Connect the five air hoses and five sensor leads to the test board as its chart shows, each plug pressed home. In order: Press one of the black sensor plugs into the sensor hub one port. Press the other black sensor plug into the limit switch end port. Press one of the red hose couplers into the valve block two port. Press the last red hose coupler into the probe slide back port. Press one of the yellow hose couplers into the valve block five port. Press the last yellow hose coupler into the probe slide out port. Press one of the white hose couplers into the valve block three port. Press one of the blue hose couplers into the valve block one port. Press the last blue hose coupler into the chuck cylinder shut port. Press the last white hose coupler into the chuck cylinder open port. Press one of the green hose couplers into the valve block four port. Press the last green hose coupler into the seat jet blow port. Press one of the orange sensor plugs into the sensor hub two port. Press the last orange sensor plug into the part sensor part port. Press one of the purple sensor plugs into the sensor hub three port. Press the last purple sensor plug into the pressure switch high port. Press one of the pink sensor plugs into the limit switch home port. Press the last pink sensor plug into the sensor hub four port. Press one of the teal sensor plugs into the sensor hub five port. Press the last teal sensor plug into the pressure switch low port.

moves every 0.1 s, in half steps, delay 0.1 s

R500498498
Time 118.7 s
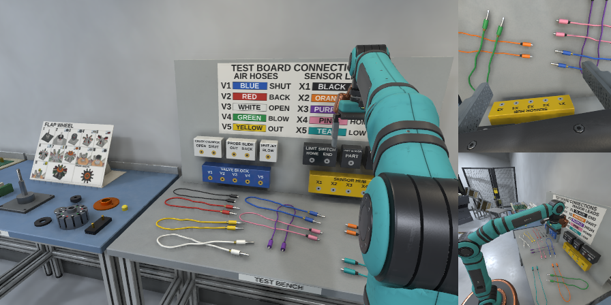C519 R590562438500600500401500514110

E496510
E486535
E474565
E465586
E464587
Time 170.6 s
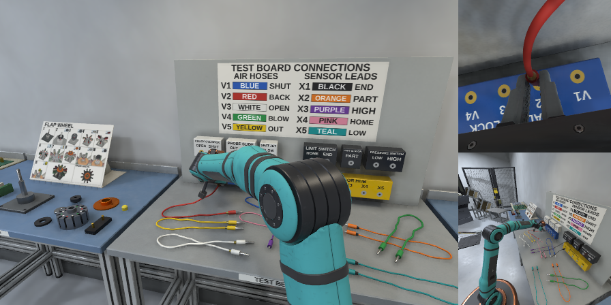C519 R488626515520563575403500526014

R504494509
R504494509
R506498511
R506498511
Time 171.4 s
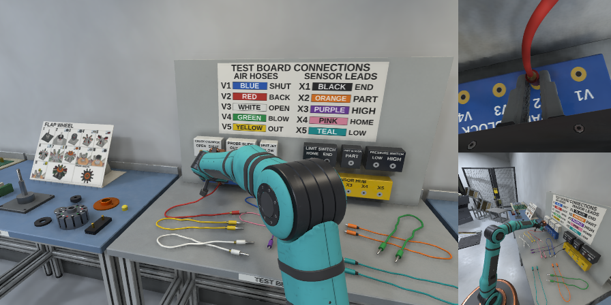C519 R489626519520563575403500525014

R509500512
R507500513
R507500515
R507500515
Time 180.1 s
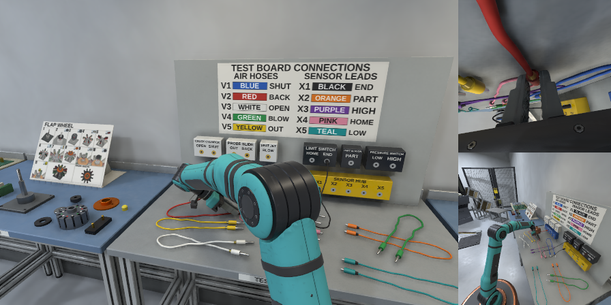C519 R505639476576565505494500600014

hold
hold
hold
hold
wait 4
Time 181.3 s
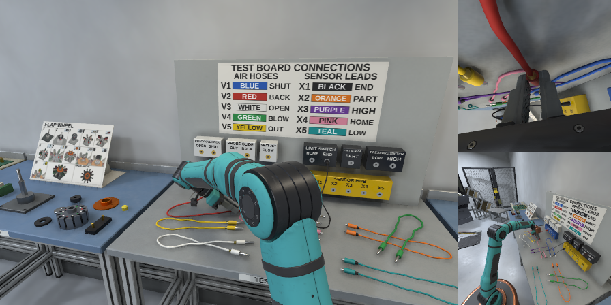C519 R505635476576565505494500600013

R503408508500494502500
R507406511502488502500
R508406517502478502500
R509406521502468500500
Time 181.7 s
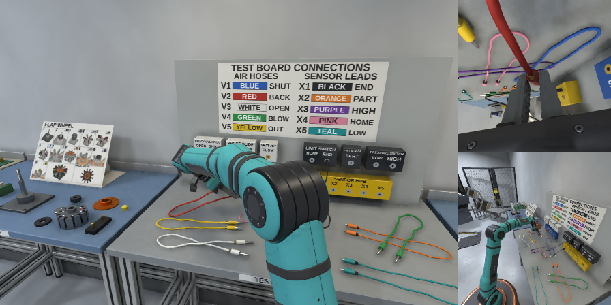C519 R506620478575566508489500599013

R508414526500462500500
R510424527500458498500
R511436526501458498500
R510444525503456499500
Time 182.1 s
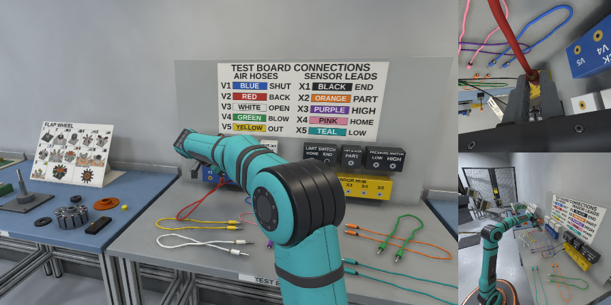C519 R507605483571566525467501594014

R507458523502456501500
R507468522502456501500
R505478522500458500500
R504482522500458500500
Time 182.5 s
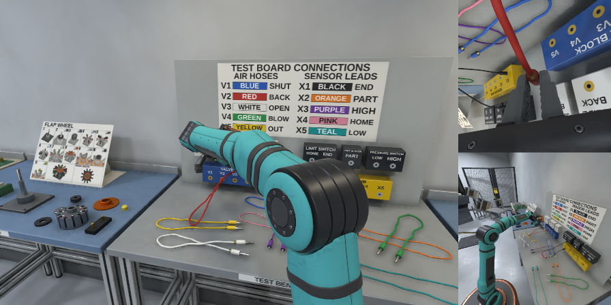C519 R508598488562566543443500582014

R502486523502458501500
R504486522501456501500
R504488521501456501500
R504492523501456502500
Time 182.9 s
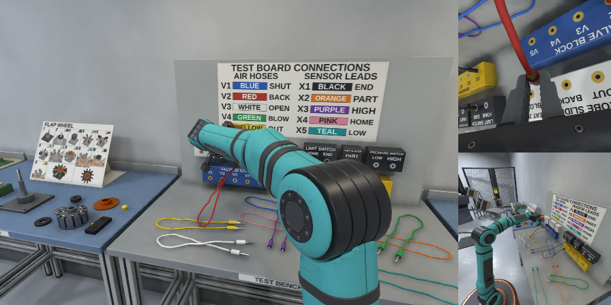C519 R509596492549565557424501565014

R506492525501458502500
R508494528501458502500
R513496532500460500500
R518498534501464502500
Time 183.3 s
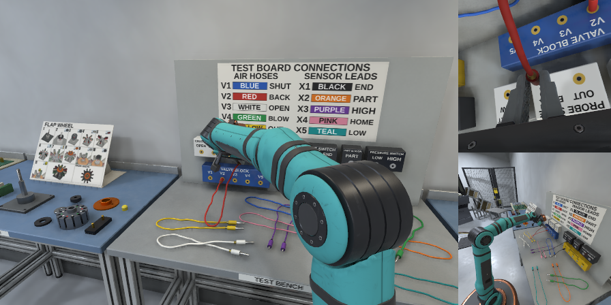C519 R510595498531566569408501540014

R517502534501470502500
R516504529501478502500
R509502518500486500500
hold
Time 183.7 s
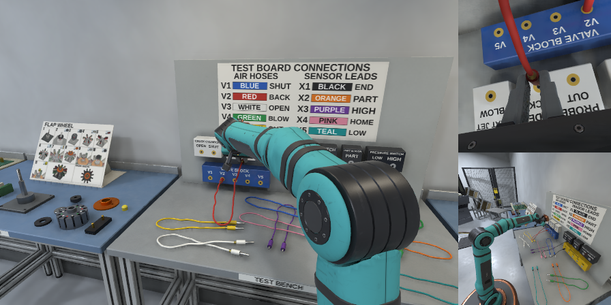C519 R512596504519566573403500526014

hold
hold
hold
hold
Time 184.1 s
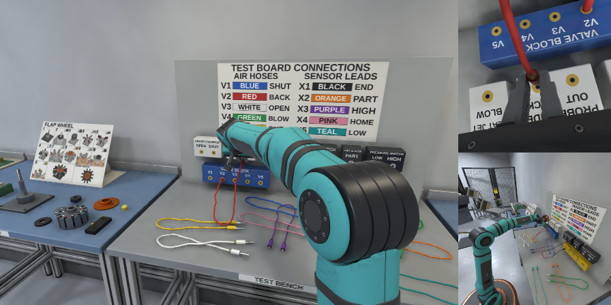C519 R512596504519566573403501525013

hold
R504496499500502500500
R508496500500504500500
R511496502
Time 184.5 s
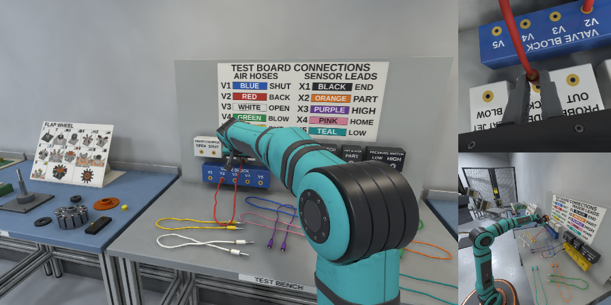C519 R513596504519566573403501525013

R511494506502504500500
R510492508502504500500
R509494510
R506496509
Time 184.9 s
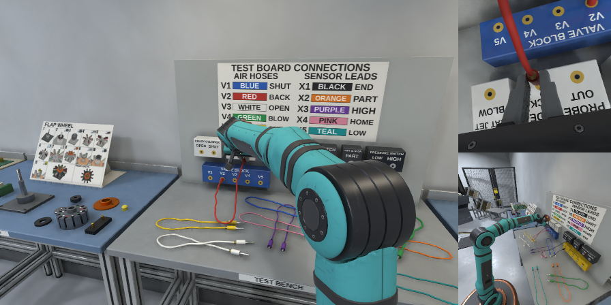C519 R514595506521565573404501528013

R506496507
R505496505
R506498507
R506498509
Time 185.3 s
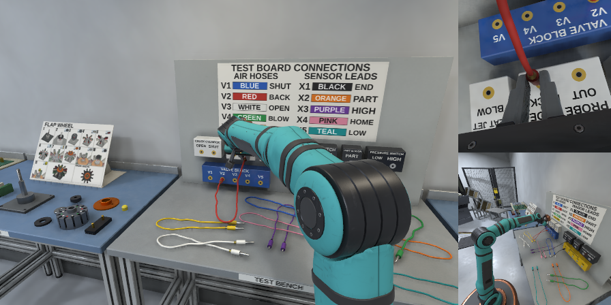C519 R515595507522565573404501528013

R507498511
R508498517
R502498500500500500500
hold
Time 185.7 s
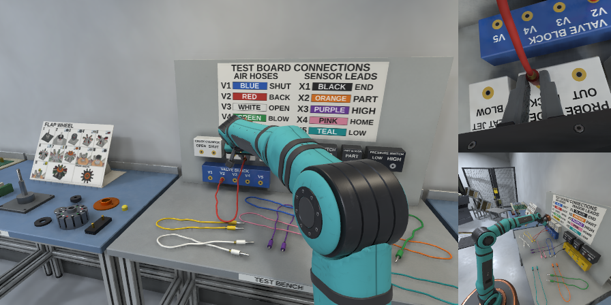C519 R515595508521567572404501528014

hold
hold
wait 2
R504498499502502500500
R503498497
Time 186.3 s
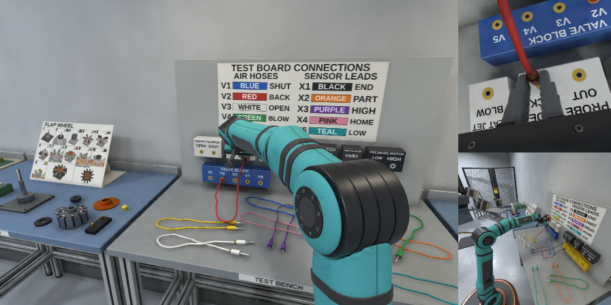C519 R515595507521566572404500528013

R502498493
R498496492502498500500
R494496493
hold
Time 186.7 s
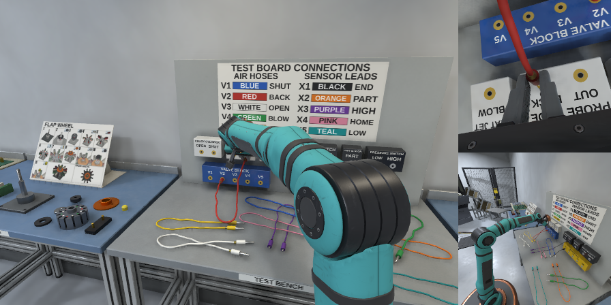C519 R515596507522566572404501528013

R499498496
hold
hold
hold
R501496498
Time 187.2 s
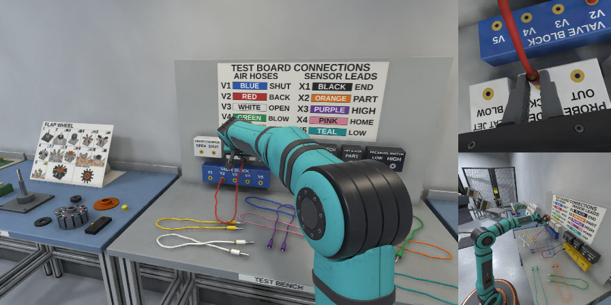C519 R514595507521565573404500527013

hold
R500498500502498500500
hold
R502496501
R504494501
R505494503
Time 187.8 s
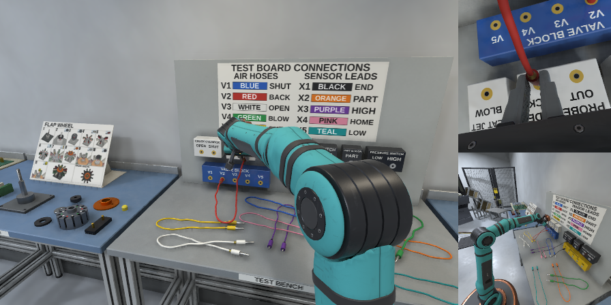C519 R514595507521565573404501527013

R503496505
R504498507
R502498510
R505496511
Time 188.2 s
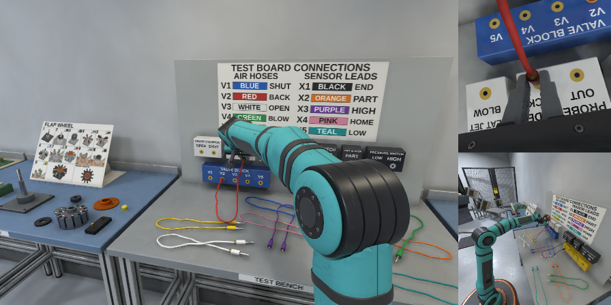C519 R514596508520565573404500527013

R505494511
R505494511
R504494509
R505494511
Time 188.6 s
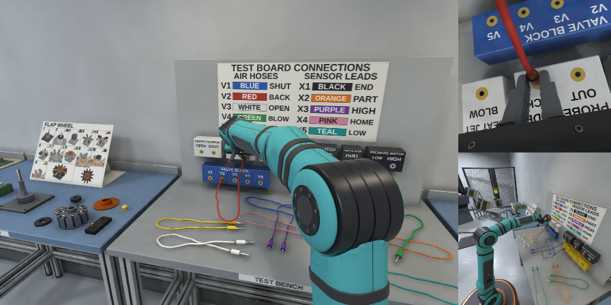C519 R515596511521565573404501527013

R504494509
R505494511
R505494511
R505496513
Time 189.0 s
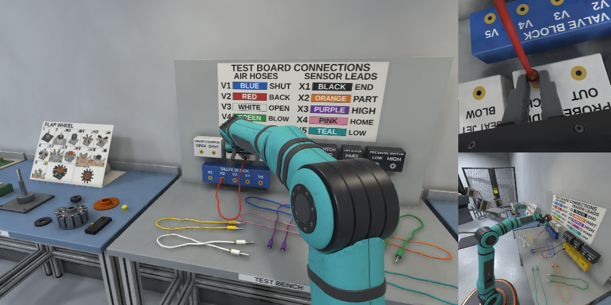C519 R515596512521566573404501527013

R505496513
R505496513
R502496510
R502496508
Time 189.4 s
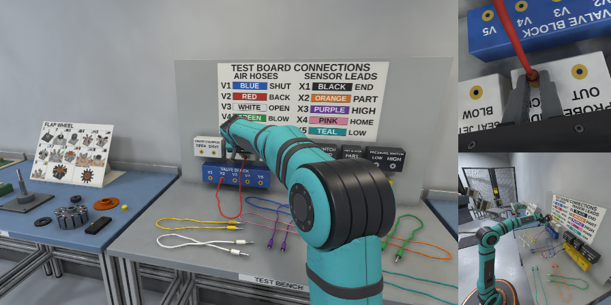C519 R516596514521565573404501527013

R502496508
R504496507
R504496507
R504496507
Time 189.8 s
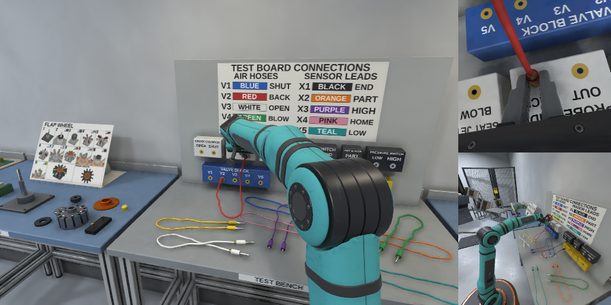C519 R516596515521565573404501527013

hold
R501498498500500500500
R500498498502500500500
hold
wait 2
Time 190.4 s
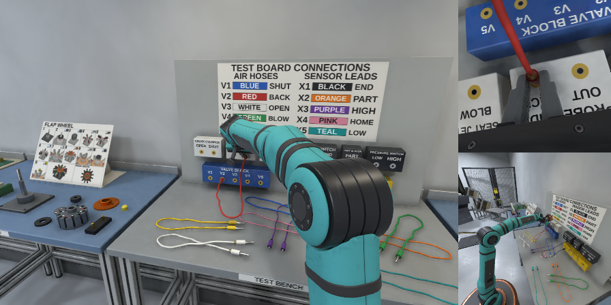C519 R516596515521565573404501527013

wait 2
R500496498502498501500
hold
R499496496
hold
R501496494
R500496492
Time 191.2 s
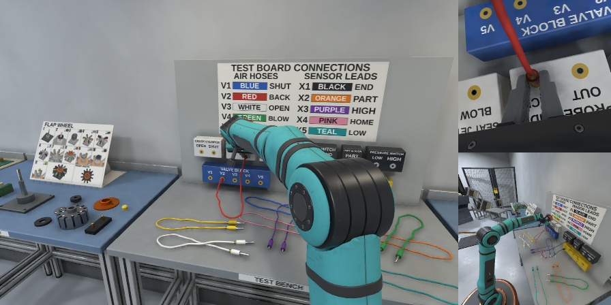C519 R516596515521565573404500527013

hold
R502496498
hold
hold
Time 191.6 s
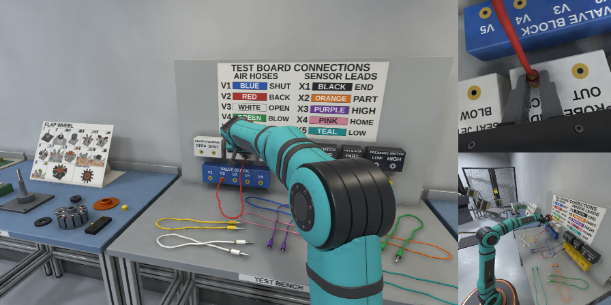C519 R516596515520564574404500527013

hold
hold
hold
R500496498500500500515
R500496498500500500514
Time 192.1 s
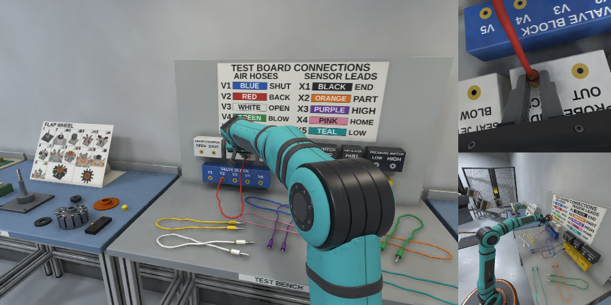C519 R516596515521565574404500527026

hold
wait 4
R502492491
R500486482
R495476468
